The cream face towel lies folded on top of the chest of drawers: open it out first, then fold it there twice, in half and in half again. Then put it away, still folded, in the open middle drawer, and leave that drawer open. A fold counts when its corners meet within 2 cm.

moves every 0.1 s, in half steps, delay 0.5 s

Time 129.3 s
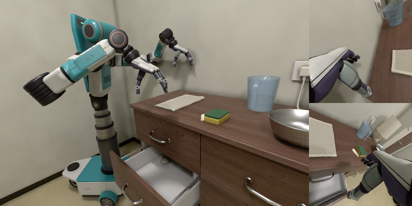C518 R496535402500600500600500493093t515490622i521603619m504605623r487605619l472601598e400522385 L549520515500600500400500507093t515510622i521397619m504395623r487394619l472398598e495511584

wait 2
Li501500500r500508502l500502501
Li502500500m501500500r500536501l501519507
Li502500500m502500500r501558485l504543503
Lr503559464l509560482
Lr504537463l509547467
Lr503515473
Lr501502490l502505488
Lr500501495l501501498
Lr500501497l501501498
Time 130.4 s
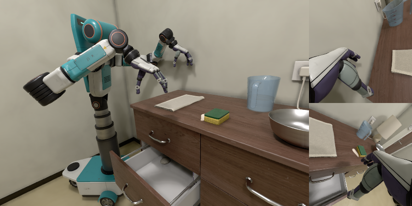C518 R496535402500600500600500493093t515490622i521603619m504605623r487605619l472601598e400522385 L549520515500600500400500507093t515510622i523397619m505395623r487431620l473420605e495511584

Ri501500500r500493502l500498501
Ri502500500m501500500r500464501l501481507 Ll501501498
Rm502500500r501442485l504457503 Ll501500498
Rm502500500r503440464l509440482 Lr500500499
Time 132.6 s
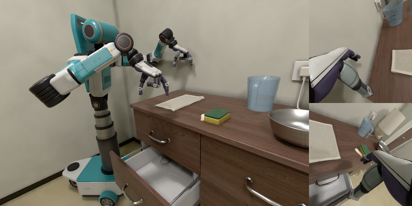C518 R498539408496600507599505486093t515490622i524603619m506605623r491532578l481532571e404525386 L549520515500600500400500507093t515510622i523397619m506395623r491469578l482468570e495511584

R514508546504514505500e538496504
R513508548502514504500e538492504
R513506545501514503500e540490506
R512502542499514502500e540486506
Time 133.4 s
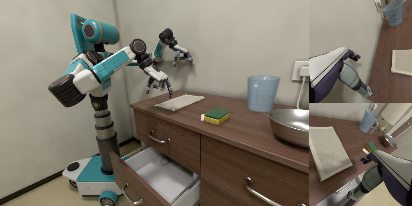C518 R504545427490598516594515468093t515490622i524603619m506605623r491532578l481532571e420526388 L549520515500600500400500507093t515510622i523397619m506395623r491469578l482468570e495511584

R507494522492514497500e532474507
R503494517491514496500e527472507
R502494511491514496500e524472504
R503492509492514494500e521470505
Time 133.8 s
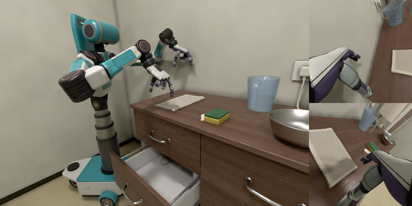C518 R506545434490598515590516459093t515490622i524603619m506605623r491532578l481532571e429522389 L549520515500600500400500507093t515510622i523397619m506395623r491469578l482468570e495511584

R504492505492512494500e518472505
R502492504493512495500e515474503
R502494501493510495500e512478504
R500492500493508495500
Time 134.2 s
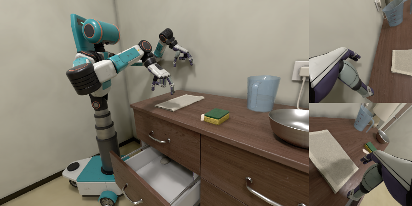C518 R508544439493599510585511448093t515490622i524603619m506605623r491532578l481532571e436516390 L549520515500600500400500507093t515510622i523397619m506395623r491469578l482468570e495511584

R498494499495506497500e506486502
R501496498497504498500
R501496498498504499500
R500498500498502499500
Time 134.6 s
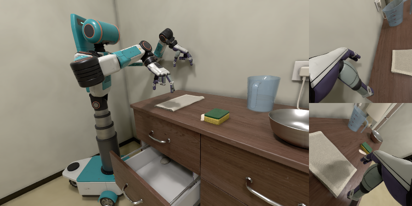C518 R509543441497600504579504439093t515490622i524603619m506605623r491532578l481532571e440510391 L549520515500600500400500507093t515510622i523397619m506395623r491469578l482468570e495511584

hold
hold
R499500502
R495508514t500504500i500497501m500496500
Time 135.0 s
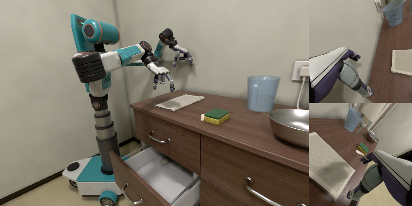C518 R510542441501600499575499434093t515490622i524603619m506605623r491532578l481532571e442507392 L549520515500600500400500507093t515510622i523397619m506395623r491469578l482468570e495511584

R493518524t500507500i500494502m500493500e513502506
R492522529t500510500i500491503m500490500
R491520530t500511500i500492502m500489500
R491522530t500511500i500491502m500489500
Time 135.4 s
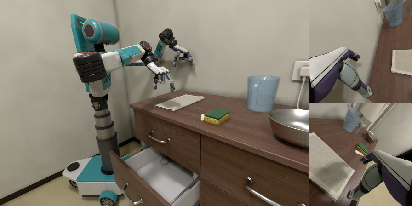C518 R510542441501600499574498433093t515490622i524603619m506605623r491532578l481532571e442507392 L549520515500600500400500507093t515510622i523397619m506395623r491469578l482468570e495511584

R491522530t500511500i500491501m500489500
R492522529t500510500i500490501m500489500
R493522527t500507500i500490500m500490500
R495522521t500505500i500496500m500495500
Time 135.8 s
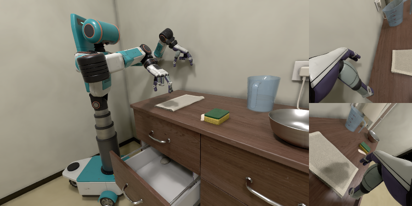C518 R509546446501600499575498433082t515499622i524596621m506596623r491532578l481532571e445508393 L549520515500600500400500507093t515510622i523397619m506395623r491469578l482468570e495511584

R495522514t500505500i500497500m500497500
R496520509t500499500
R497518508t500500499i500496500m500495499r500499498l501500499
R499512504t500498500i500500499m500499500r500499500l501500500
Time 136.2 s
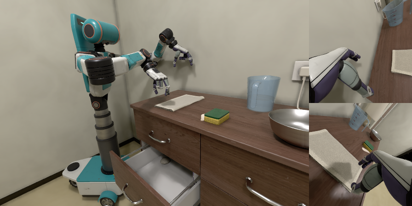C518 R507551452501600499574498433056t515512622i524584623m506582623r491532578l481532571e449511396 L549520515500600500400500507093t515510622i523397619m506395623r491469578l482468570e495511584

R499504502t500502500i500498500
Rt500502500i500498500m501500500
Rt500507499i500495500m500497499r500500497l501500498
Rt500502500i500499500m500501500r500501500l501500500
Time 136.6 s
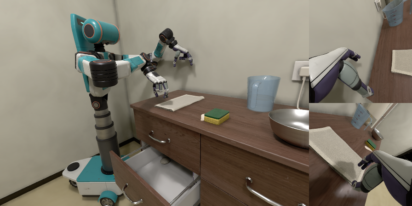C518 R506556455501600498574498433048t515515622i524580623m506578623r491532578l481532571e451514398 L549520515500600500400500507093t515510622i523397619m506395623r491469578l482468570e495511584

Ri500501500
R500514500499500497500r500500501
R500542500496500495500e499516502
R499554502496500495500e499518502
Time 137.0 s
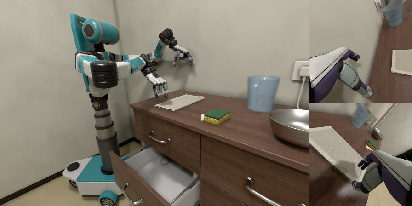C518 R506557456501600499574498433045t515517622i524577623m506576623r491531578l482532570e452515398 L549520515500600500400500507093t515510622i523397619m506395623r491469578l482468570e495511584

R499544502
R498524499
R498508499
hold
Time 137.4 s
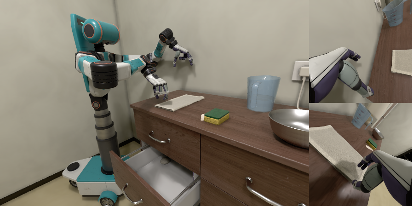C518 R507559456503600498574497433043t515518622i524577623m506577623r491531578l482532570e451515398 L549520515500600500400500507093t515510622i523397619m506395623r491469578l482468570e495511584

Ri500501500
hold
R498502499501500503500
R498492499504500505500
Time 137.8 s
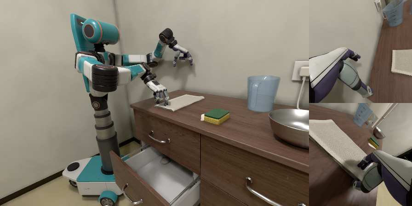C518 R507567456505600497574494433043t515518622i524576623m506577623r491531578l482532570e451518399 L549520515500600500400500507093t515510622i523397619m506395623r491469578l482468570e495511584

R501488498505500506500t500502500i500498500m500497500
R502492497t500505499m500498500r500500499
R503498495t500501500i500499500m500499500
R505500496t500503500i500497500m500497500
R505498496t500503500i500496500m500495500
R503498495t500504500i500496500
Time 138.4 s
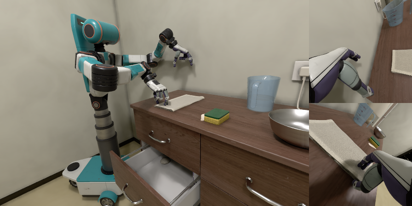C518 R507566456503600498575497433044t515518622i524577623m506577623r491531578l482532570e451518399 L549520515500600500400500507093t515510622i523397619m506395623r491469578l482468570e495511584

R503498495t500504500i500496500m500495500
R505500496i500496500m500495500
R505500496t500504500i500496500m500495500
R502498497i500496500m500495500
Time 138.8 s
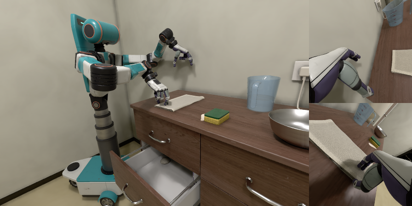C518 R508565455502600499575498433037t515522622i524574623m506574623r491531578l482532570e450517398 L549520515500600500400500507093t515510622i523397619m506395623r491469578l482468570e495511584

R502498497t499504500i500496500m500495500
R505498496t499504500i500496500m500495500
R505500496t500507500i500496500m500495500
R503500495t500504500i500496499m500495500
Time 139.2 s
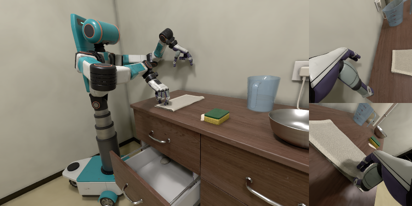C518 R508565454502600499575498433028t515525622i524569623m506568623r491531578l482532570e450517398 L549520515500600500400500507093t515510622i523397619m506395623r491469578l482468570e495511584

Rt500505500i500496499
R501500498t500504500
Rt500504500i500499500m500497500
Rt500504500m500495500
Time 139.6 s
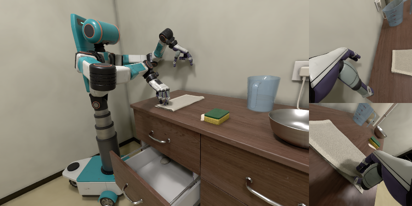C518 R510565453502600499575498433018t515530622i524563623m506562623r491531578l482532570e450517398 L549520515500600500400500507093t515510622i523397619m506395623r491469578l482468570e495511584

Rt499504500m500494500
Rt499505500m500494500
Rt500505500i500499500m500493499
Rt500506500m500493499
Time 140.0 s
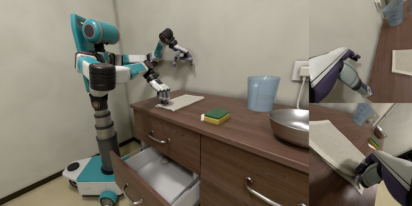C518 R510565452502600499575498433009t515535622i524559622m506558623r491531578l482532570e450517397 L549520515500600500400500507093t515510622i523397619m506395623r491469578l482468570e495511584

Rt500502499i500498499m499496498
Ri500495499
Ri500497499
Ri500502501m500496498
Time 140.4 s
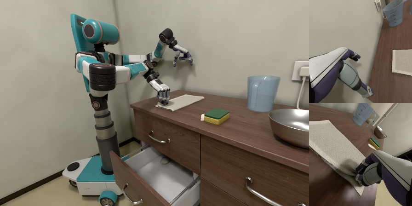C518 R510565452502600499575498433003t515539623i524559622m507554625r491531578l482532570e450517397 L549520515500600500400500507093t515510622i523397619m506395623r491469578l482468570e495511584

Ri499500500
Ri500496499
hold
Ri500495499
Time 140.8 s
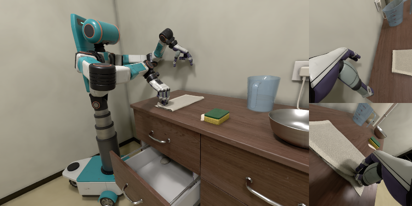C518 R510565452502600499575498433002t515538623i524557622m506554625r491531578l482532570e450517397 L549520515500600500400500507093t515510622i523397619m506395623r491469578l482468570e495511584

Ri499494498
hold
Rt500506498i499497499m499495498
Rt501511496i498496499m499493497r500499497l501500498
Rt501516494i498494498m499491496r500499496l501499496
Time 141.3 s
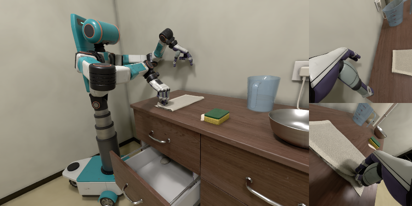C518 R510565452502600499575498433001t515538623i524554621m507553624r491531578l482532570e450517397 L549520515500600500400500507093t515510622i523397619m506395623r491469578l482468570e495511584

Rr500499496l502499496
R498498499r500499496l502499496
R501488498m499491495r500499496l502500496
R502476497i498494498r500499496l501499496
R506466492r500499496l501499496
R508464488r500499496l500500497
R507476493r500499496l500500498
